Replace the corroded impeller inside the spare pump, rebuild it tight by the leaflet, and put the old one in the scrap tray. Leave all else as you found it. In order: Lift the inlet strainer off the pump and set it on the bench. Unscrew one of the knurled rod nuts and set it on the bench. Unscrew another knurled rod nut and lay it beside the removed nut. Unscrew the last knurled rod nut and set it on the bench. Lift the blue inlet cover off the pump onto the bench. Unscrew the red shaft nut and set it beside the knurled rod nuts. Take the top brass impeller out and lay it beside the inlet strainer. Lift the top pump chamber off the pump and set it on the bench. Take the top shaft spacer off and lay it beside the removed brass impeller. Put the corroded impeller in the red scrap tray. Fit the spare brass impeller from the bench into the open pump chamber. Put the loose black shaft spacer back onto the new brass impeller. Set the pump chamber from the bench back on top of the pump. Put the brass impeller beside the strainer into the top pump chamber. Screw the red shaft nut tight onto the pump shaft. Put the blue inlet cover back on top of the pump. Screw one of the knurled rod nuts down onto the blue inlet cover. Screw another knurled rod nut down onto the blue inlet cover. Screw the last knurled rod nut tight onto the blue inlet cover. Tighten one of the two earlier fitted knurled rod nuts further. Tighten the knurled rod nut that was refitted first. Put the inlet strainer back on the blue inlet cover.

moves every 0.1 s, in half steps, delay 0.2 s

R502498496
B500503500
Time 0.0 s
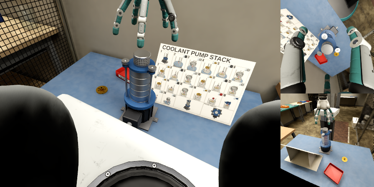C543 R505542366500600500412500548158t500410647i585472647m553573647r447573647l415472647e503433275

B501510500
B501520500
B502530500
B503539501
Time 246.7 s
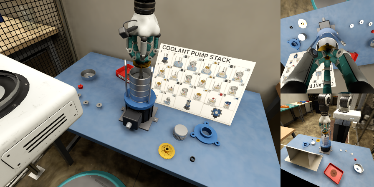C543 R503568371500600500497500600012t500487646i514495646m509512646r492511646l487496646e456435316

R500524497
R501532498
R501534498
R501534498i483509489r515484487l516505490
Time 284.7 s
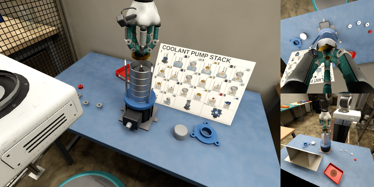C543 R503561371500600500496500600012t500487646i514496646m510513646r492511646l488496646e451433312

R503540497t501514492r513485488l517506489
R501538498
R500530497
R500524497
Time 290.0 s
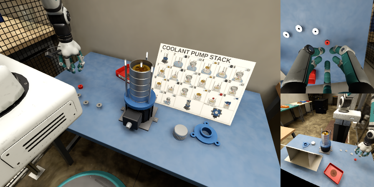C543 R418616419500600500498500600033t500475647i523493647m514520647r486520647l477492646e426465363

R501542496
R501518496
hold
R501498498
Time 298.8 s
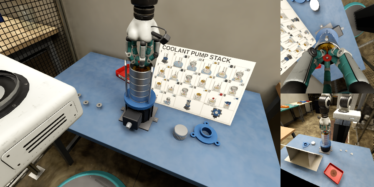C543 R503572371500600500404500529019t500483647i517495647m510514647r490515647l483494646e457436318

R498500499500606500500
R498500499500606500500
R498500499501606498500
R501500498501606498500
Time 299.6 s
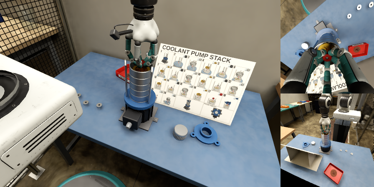C543 R503572371500600500541500591019t500483647i516495647m510514647r489514647l483494646e457436318

R500500497500606500500
R500500497500606500500
R500500497500606500500
R500500497500606500500
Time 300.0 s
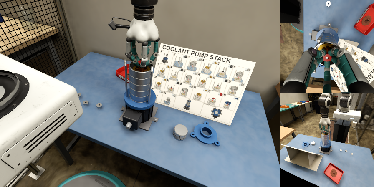C543 R503572371500600500594500534019t500483647i517495647m510514647r490515647l483494646e457436318

R500500497500606500500
R500500497500606500500
R500500497500606500500
R500500497500606500500
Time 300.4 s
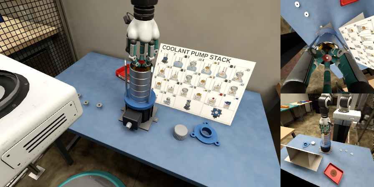C543 R503572371500600500590500457019t500483647i517495647m510514647r490515647l483494646e457436318

R500500497500606500500
R498500499500604500500
R498500499500604500500
R498500499500598500500
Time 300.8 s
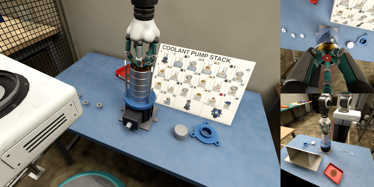C543 R503572371500600500541500409019t500483647i517495647m510514647r490515647l483494646e457436318

R498500499500588500500t500511494i487505493m493488493r509488492l512504494
R498500499500566500500t500505497i494502497m497495497r504495497l505502497
R498500499500546500500t500499500i500500501m499500500r499500500l500499500
R498500499500524500500i501500500m500501500r499500500l499499500
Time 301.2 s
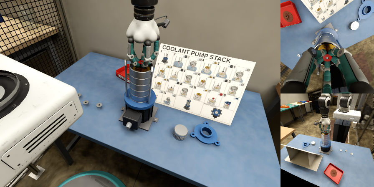C543 R503572371500600500465500407019t500483647i517495647m511514647r490515647l483495646e457436318

R500500497500508500500t500499500r499500500
Ri500500499r499500500l499500500
Rt500498499i501500499m501502499r499502499l498499499
Rt500494499i505499499m503504499r497504499l495498500
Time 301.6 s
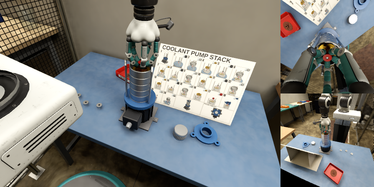C543 R503572371500600500450500413023t500481647i519494648m512516647r489516648l481494646e457436318

R498498499500498500500i505498499m503505499
R498498499500488500500t500497500i503499500m502503500r498502500l497499501
R500498497501472498500t500501500m500501500
R500498497501450498500l501500500
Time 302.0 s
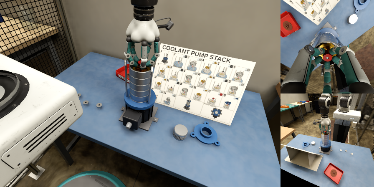C543 R503572371500600500452500412032t500475646i523493646m514519646r486519647l477492646e457436318

R500498497500428500500t500501500i499500500m499499500
R500498497500410500500
R501500498500400500500
R500500497500396500500
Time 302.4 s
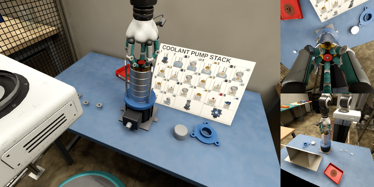C543 R503572371500600500493500400031t500477646i523493647m514519646r486519647l477492646e457436318

R500498497500394500500
R500498497500394500500
R500498497500396500500
R500498497499396502500
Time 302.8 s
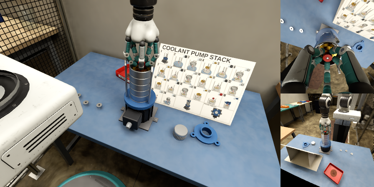C543 R503572371501600500566500425031t500477646i522493647m514519646r486519647l478492646e457436318

R501498498499394502500
R501500498502394501500
R500500497502394501500
R500498497500394500500
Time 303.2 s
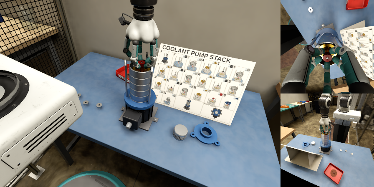C543 R503572371500600500599500484031t500477646i522493647m514519646r486519647l478492646e457436318

R500498497500394500500
R500498497500394500500
R500500497500396500500
R500500497500396500500
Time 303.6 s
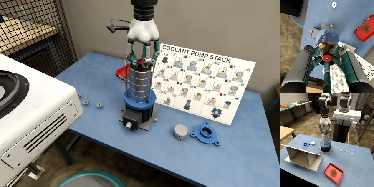C543 R503572371500600500580500560031t500477646i522493647m514519646r486519647l478492646e457436318

R500498497500394500500
R500498497500394500500
R500498497500394500500
R501500498500394500500
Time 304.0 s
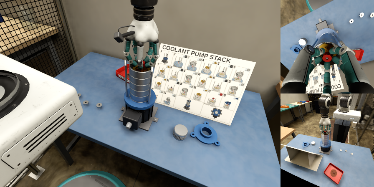C543 R503572371500600500514500599031t500477646i522493647m514519646r486519647l478492646e457436318

R501498498500394500500
R500498497500394500500
R500498497502396501500
R500500497502396501500
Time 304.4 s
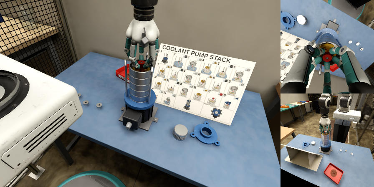C543 R503572371500600500439500579031t500477646i522493647m514519646r486519647l478492646e457436318

R500500497501394498500
R498498499501394498500
R498498499500402500500
R500498497500412500500
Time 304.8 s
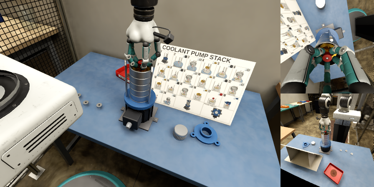C543 R503573371500600500400500502031t500477646i522493647m514519646r486519647l478492646e457436318

R500498497500430500500
R500498497500452500500i499500500r501499500
R500498497500476500500t500504500i496501500m498497500r503497500l504502500
R500500497500498500500t500505500i495502500m498496500r503496500
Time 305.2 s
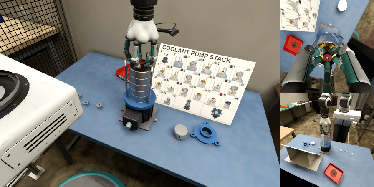C543 R503572371500600500416500445031t500477646i522493647m514519646r486519647l478492646e457436318

R501500498500514500500t500505500i495502500m498496500r503496500l504502500
R500498497500526500500t500501500m497496500r503495500l505502500
R500498497500546500500t500499500i500500499m499500500r503495500l505501500
R500500497500568500500t500501500i497501499m499499500r501498499l501500500
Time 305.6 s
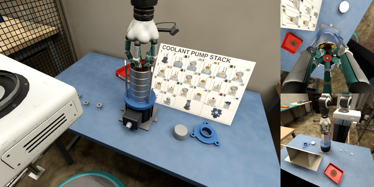C543 R503572371500600500416500446023t500481647i519494647m512516647r489516647l481494647e457436318

R500500497501586498500t500506497i492503496m496495497r504494496l506501496
R500498497501598498500t500510495i486505493m493490493r507490492l511503493
R500498497500604500500t500512494i483506491m490487491r509486491l516505491
R500498497502606501500m491488492r509487491
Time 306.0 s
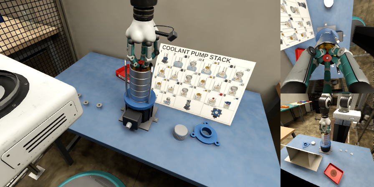C543 R503573371500600500401500488022t500480647i518494647m511515647r490515647l482495647e457436318

R500498497500606500500
R500498497500604500500
R500498497500604500500
R500498497500606500500
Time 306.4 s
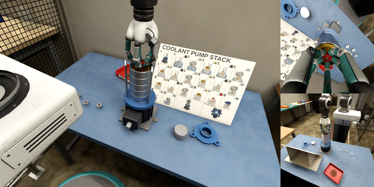C543 R503573371500600500428500569019t500482646i517494647m510514646r490514646l483495646e457436318

R500498497500606500500
R500498497502604501500
R500498497502604501500
R500498497500606500500
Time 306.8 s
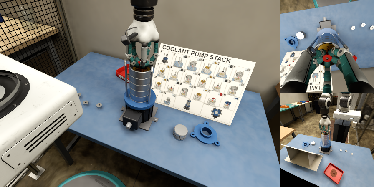C543 R503573371500600500489500599019t500482646i517494647m510514646r490514647l483495646e457436318

R498498499500606500500
R498498499500606500500
R500498497500606500500i484506491r508487492l514504492
R498498499500604500500
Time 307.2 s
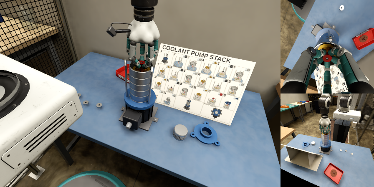C543 R503573371500600500563500578019t500482646i517494647m510514646r490514647l483495646e457436318

R498498499500604500500
R500498497500606500500
R500498497501606498500
R498498499501606498500
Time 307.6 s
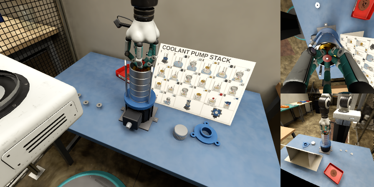C543 R503573371500600500599500510019t500482646i517495647m510515646r490514647l483495646e457436318

R498498499500604500500
R498498499500604500500
R498498499500606500500
R500498497500606500500
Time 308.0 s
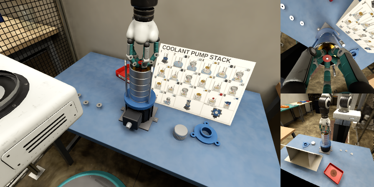C543 R503573371500600500571500429019t500482646i517495647m510515646r490514647l483495646e457436318

R500498497500606500500
R498498499501600498500
R498498499501590498500
R498498499500572500500t500505497i491502495m496494496r504493496l507502496
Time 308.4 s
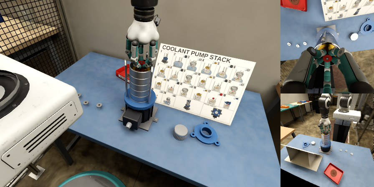C543 R503573371500600500499500400019t500482646i517495647m510515646r490514647l483495646e457436318

R498498499500552500500t500501500i499500500m499500500r500499500l500500501
R498498499500530500500t500499500i501500500m500501500r500501500l499500500
R500498497500512500500r499500500
Rt500499499i500500499m500500499r499500499l499500499
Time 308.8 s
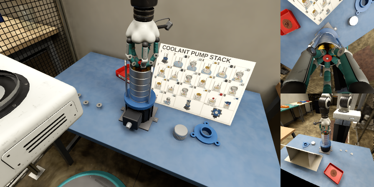C543 R503573371500600500453500412022t500481647i518494647m511516647r489515647l482495647e457436318

Ri501500499m500501499r499501499l499499499
Rt500496500i503499500m502503500r498503500l496498500
Rt500497500i504499500m502503500r498503500l497499500
R500498497502492501500l498499500
R500498497502478501500m501501500r499501500l499499500
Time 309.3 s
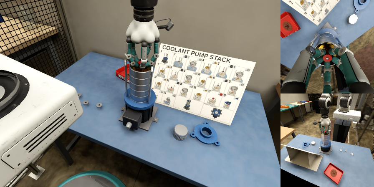C543 R503573371500600500450500413025t500479646i520494647m512517646r488517647l480495646e457436318

R500498497500456500500
R498498499500434500500i499500500
R498498499500416500500i499500500
R500498497501404498500
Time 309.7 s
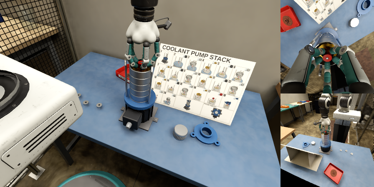C543 R503573371500600500461500408030t500477646i523493647m513519646r487519647l478494646e457436318

R500498497501396498500
R500498497500394500500
R500498497500394500500
R501500498500394500500
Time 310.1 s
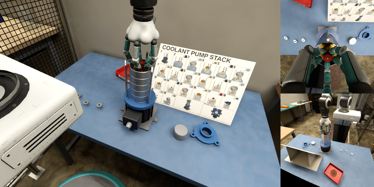C543 R503573371500600500535500406030t500477646i522493647m513519646r487519647l478493646e457436318

R501500498500394500500
R500498497500396500500
R500498497500396500500
R500498497500394500500
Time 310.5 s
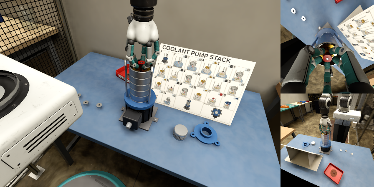C543 R503573371500600500592500460030t500477646i522493647m513519646r487519647l478493646e457436318

R500498497500394500500
R500498497500394500500
R500498497500394500500
R500500497500394500500
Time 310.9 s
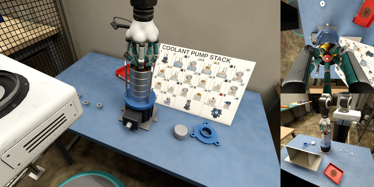C543 R503573371500600500593500537030t500477646i522493647m513519646r487519647l478493646e457436318

R500500497500396500500
R500498497500396500500
R501498498500394500500
R501498498500394500500
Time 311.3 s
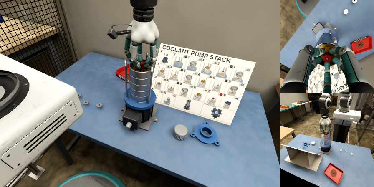C543 R503573371500600500539500592030t500477646i522493647m513519646r487519647l478493646e457436318

R500498497500394500500
R500498497500394500500
R500498497500394500500
R500498497501394498500
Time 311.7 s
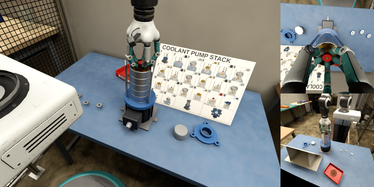C543 R503573371500600500461500592030t500477646i522493647m513519646r487519647l478493646e457436318

R500500497501394498500
R500500497500396500500
R498498499500396500500
R500498497500398500500
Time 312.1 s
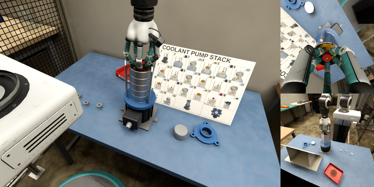C543 R503573371500600500407500537030t500477646i522493647m513519646r487519647l478493646e457436318

R500498497500408500500
R501498498500424500500
R501498498501446498500
R500498497501470498500t500502501i496501500m499498501r502497500l503500501
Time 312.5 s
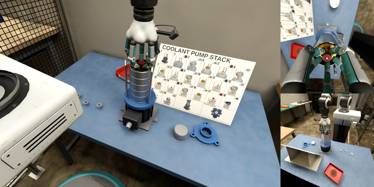C543 R503573371500600500407500464030t500477646i522493647m513519646r487519647l478493646e457436318

R498498496500492500500t500504501i495502500m498496501r503495500l504501501
R500498497500508500500t500504500i494502500m498496500l505501500
R501500498500522500500t500506499i494502499m496495499r503495499l506502499
R500500497502540501500t500501499i499500499m496495499l506502499
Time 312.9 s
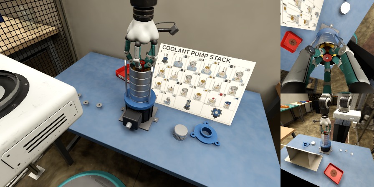C543 R503573371500600500419500441027t500479647i520494647m513518647r488517647l479493647e457436318

R500500497502562501500t500502499i496501498m498498499l503501499
R500500497500582500500t500505497i490504495m495494495r505492495l508502495
R500500497500594500500t500510495i485506492m492490492r508489492l513504492
R498498499500602500500t500511494i483507490m491487491r510486490l516505490
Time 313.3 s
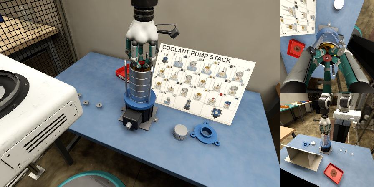C543 R503573371500600500408500460022t500481647i518494647m511515648r489515647l482494648e457436318

R500498497500606500500m491488492r509487491
R500498497500606500500
R500498497500604500500t500510495i484506491l515504492
R500498497500604500500
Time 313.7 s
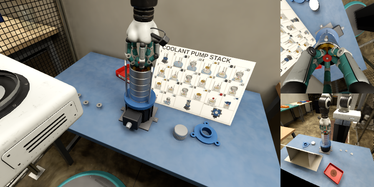C543 R503573371500600500408500540019t500482646i517494647m511514646r490514646l483495646e457436318

R500496497500606500500
R500498497500606500500
R500498497502604501500
R500498497502604501500
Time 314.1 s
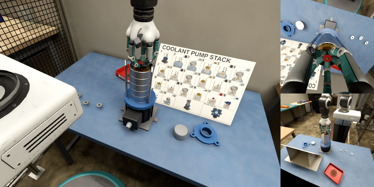C543 R503573371500600500464500593019t500482646i517494647m511514646r490514646l483495646e457436318

R498498499500606500500
R498498499500606500500i484507491l516503491
R500498497500606500500
R500498497500606500500
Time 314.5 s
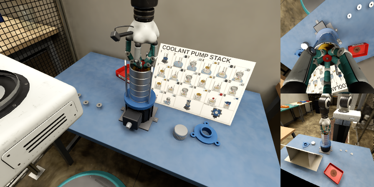C543 R503573371500600500541500591019t500482646i517494647m511514646r490514646l483495646e457436318

R498498499500604500500
R498498499500604500500
R500498497500606500500
R500498497501606498500
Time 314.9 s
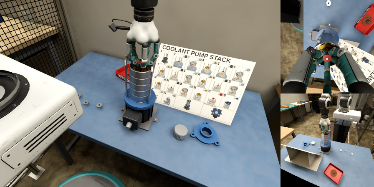C543 R503573371500600500594500535019t500482646i517494647m510514646r490514646l483494646e457436318

R498498499501606498500
R498498499500604500500
R498498499500604500500
R498498499500606500500r508486491
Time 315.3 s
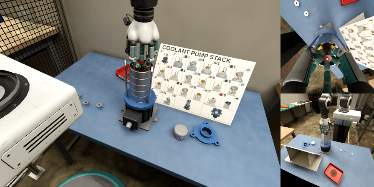C543 R503573371500600500591500458019t500482646i517495647m510514646r490514646l483494646e457436318

R500498497500606500500
R500498497500606500500
R498498499501602498500
R498498499501592498500
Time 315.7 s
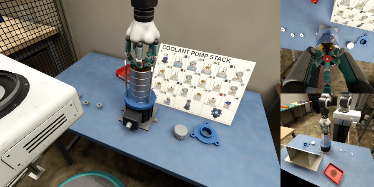C543 R503573371500600500534500406019t500482646i517495647m510514646r489514646l483494646e457436318

R498498499500580500500t500506497i490504495m494492496r506491495l510502495
R498498499500558500500t500502499i497501499m499498499r501498499l503501499
R498498499500536500500t500499500i501500500m500501500r499500500l499500500
R500498497500518500500r499500500
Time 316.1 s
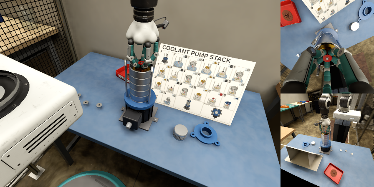C543 R503573371500600500472500404019t500482646i517495647m510514646r489514646l483494646e457436318

Rt500499499i500500499m500500499r499500499l499499499
Ri500500499m500501499r499501499
Rt500497500i503499500m502503500r498503500l497498500
Ri503499499l497499500
